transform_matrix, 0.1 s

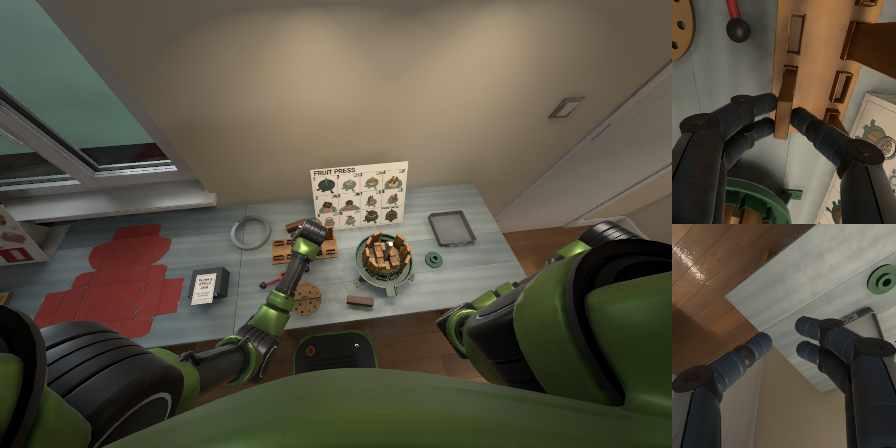R 245 -675 313, 15 -8 -98, 47 88 0, 19, tips 0 -19 145, 12 18 147, -12 17 147. L 505 32 117, -1 0 -100, 100 3 -1, 9, tips 0 13 146, 12 -13 147, -12 -14 147. Base. Head -6 59. Camera 100 -9 950, 51 -5 -86, -10 -99 0
right matrix: -0.870 0.469 0.154 0.245 0.461 0.883 -0.083 -0.675 -0.174 -0.001 -0.985 0.313; gripper: 0.019; thumb: 0.000 -0.019 0.145; index: 0.012 0.018 0.147; middle: -0.012 0.017 0.147
left matrix: -0.035 0.999 -0.007 0.505 0.999 0.035 -0.002 0.032 -0.002 -0.007 -1.000 0.117; gripper: 0.009; thumb: 0.000 0.013 0.146; index: 0.012 -0.013 0.147; middle: -0.012 -0.014 0.147
base: 0.000 0.000 0.000
head: -0.101 1.029

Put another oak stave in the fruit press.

right matrix: -0.870 0.469 0.153 0.245 0.461 0.883 -0.083 -0.675 -0.174 -0.001 -0.985 0.313; thumb: 0.000 -0.018 0.145; index: 0.012 0.017 0.146
left matrix: -0.035 0.999 -0.008 0.505 0.999 0.035 -0.002 0.032 -0.002 -0.008 -1.000 0.120; gripper: 0.000; thumb: 0.000 0.005 0.142; index: 0.012 -0.008 0.144; middle: -0.012 -0.009 0.144
